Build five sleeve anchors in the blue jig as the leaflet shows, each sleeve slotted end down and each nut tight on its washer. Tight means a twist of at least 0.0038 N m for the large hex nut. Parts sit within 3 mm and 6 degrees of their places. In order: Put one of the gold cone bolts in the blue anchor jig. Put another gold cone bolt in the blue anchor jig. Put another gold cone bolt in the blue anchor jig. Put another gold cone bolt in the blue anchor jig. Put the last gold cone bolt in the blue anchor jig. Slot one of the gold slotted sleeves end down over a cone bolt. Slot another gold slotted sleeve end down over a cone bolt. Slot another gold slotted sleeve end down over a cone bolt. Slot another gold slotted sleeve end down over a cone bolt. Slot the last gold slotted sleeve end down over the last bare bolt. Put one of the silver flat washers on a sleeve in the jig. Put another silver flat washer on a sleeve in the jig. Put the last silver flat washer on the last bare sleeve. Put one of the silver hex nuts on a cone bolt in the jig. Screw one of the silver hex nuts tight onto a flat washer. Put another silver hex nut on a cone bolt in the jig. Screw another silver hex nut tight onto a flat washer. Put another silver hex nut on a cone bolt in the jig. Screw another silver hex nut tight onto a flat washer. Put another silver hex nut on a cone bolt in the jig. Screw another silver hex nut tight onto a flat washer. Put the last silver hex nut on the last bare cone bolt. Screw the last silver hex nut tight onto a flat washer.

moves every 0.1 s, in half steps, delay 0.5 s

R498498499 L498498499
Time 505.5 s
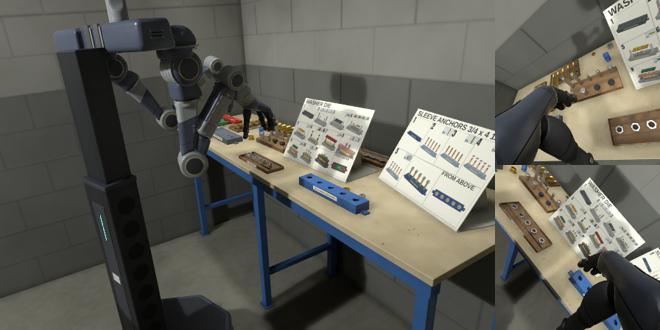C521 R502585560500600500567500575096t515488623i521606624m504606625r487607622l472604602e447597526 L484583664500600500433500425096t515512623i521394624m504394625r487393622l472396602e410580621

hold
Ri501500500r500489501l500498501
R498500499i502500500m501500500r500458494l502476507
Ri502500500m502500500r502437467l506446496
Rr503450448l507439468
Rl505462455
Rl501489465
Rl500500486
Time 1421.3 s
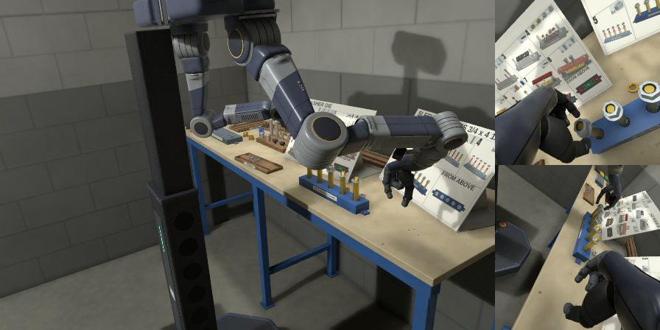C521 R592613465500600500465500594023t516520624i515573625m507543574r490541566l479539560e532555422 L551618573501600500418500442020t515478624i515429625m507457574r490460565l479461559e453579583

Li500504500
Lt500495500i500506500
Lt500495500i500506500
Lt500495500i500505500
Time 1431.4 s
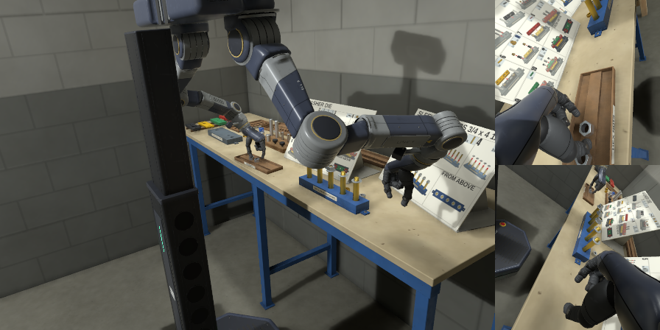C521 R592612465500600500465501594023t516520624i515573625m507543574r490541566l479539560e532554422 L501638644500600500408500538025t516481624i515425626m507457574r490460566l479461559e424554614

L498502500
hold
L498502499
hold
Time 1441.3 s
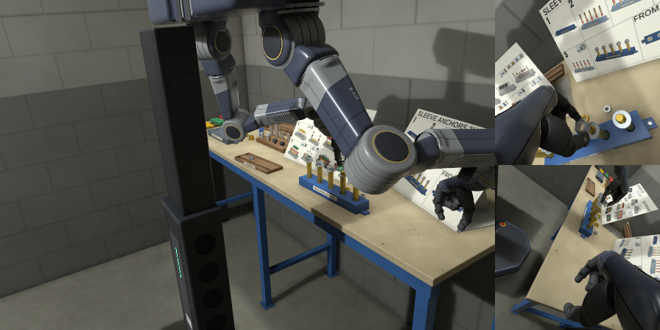C521 R611612432500600500465500594023t516520624i515573625m507543574r490541566l479539560e550555390 L573609532500600500421500438010t516471625i515437626m507455563r490457556l478458551e486577555

hold
hold
L497498503
Lt500490497
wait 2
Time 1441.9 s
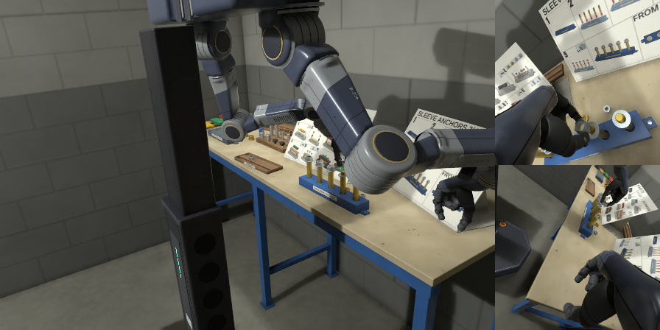C521 R611612432500600500465500594023t516520624i515573625m507543574r490541566l479539560e550555390 L573610532500600500421500438010t516471625i515437626m507455563r490457556l478458551e485577555

L496502501
L497506503
L499510502
L499512502
L499514502
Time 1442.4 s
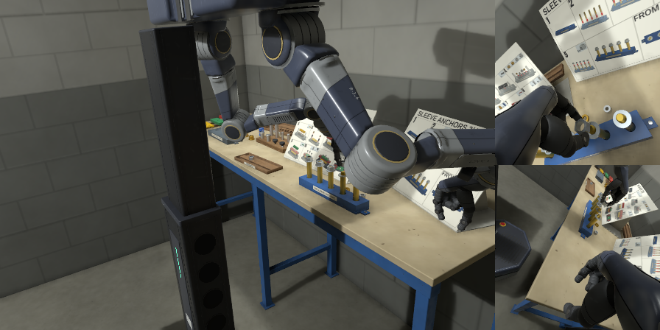C521 R611612433500600500465500594023t516520624i515573625m507543574r490541566l479539560e550555390 L573609532500600500421500438009t516471624i515437626m507455563r490457556l478458551e485577555

L497514503
L497512503
L499510502
L498508500
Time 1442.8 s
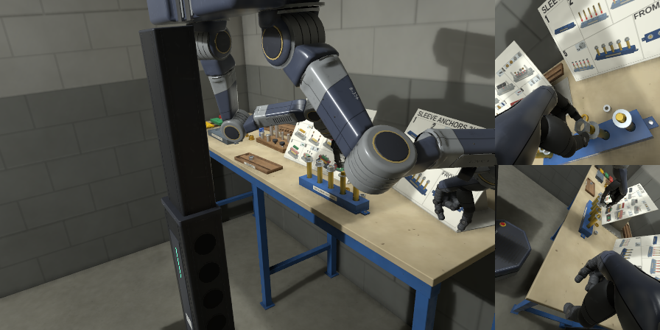C521 R611612432500600500465500594023t516520624i515573625m507543574r490541566l479539560e550555390 L573611532500600500421500438009t516471624i515437626m507455563r490457556l478458551e485577554

L498506500
hold
L496502501
hold
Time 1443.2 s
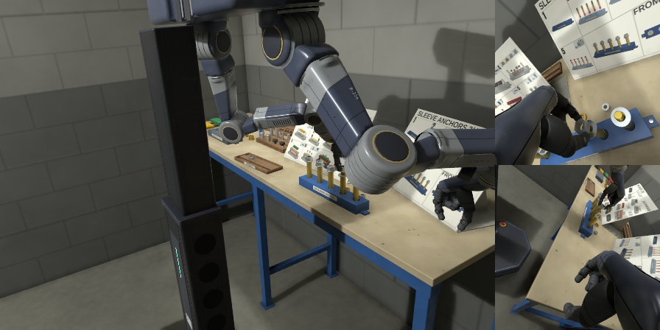C521 R611612432500600500465500594023t516520624i515573625m507543574r490541566l479539560e550555390 L573615533500600500421500438009t516471624i515437626m507455563r490457556l478458551e483578553

hold
hold
L498500500500518500500e490498509
L498500500500540500500
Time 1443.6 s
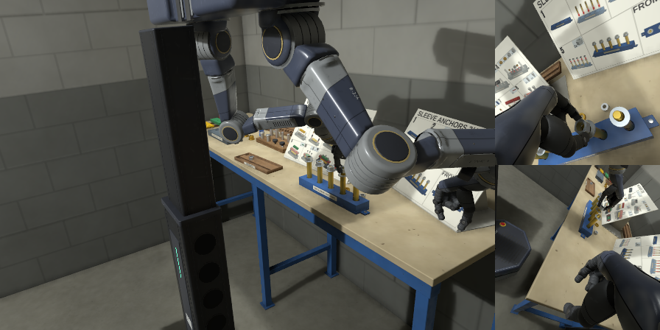C521 R611612432500600500465500594023t516520624i515573625m507543574r490541566l479539560e550555390 L573616533500600500421500438009t516471624i515437626m507455563r490457556l478458551e483578553

L496502501500556500500
L496502501500568500500e468492530
L498500500498578500500
L496502501498584500500
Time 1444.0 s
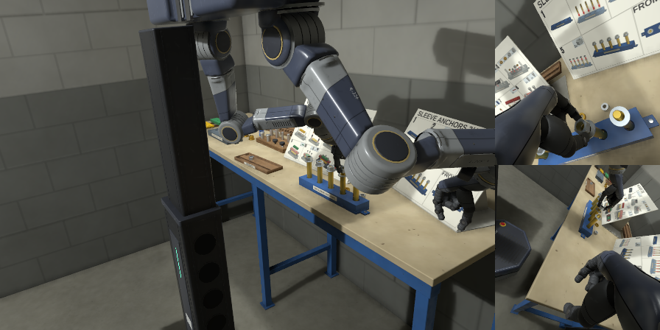C521 R611612432500600500465500594023t516520624i515573625m507543574r490541566l479539560e550555390 L573616532500600501418500443009t516471624i515437626m507455563r490457556l478458551e482578554

L496502501500586500500
L496502501499586502500
L494502501499586502500
L494502501499586502500
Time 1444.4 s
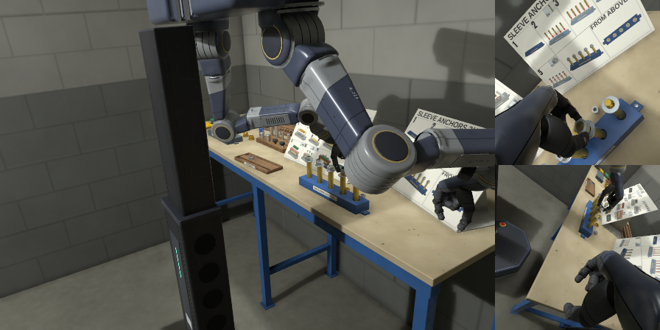C521 R610612432500600500465500594023t516520624i515573625m507543574r490541566l479539560e550555390 L573616532500600501402500482009t516471624i515437626m507455563r490457556l478458551e476577557

L497502503498586500500
L499500502498586500500
L498500500500588500500
L498500499498588500500
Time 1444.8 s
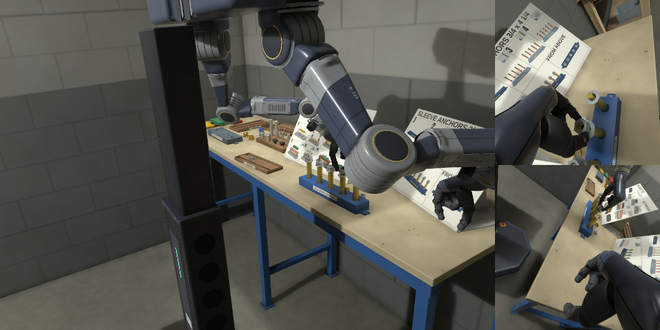C521 R611612433500600500465500594023t516520624i515573625m507543574r490541566l479539560e550555390 L573616532499600501411499546009t515471624i515437626m507455563r490457556l478458551e480566577

L496500499499588502500
L496500499500588502500e591468468
L496500499500586502500
L498500500500582502500
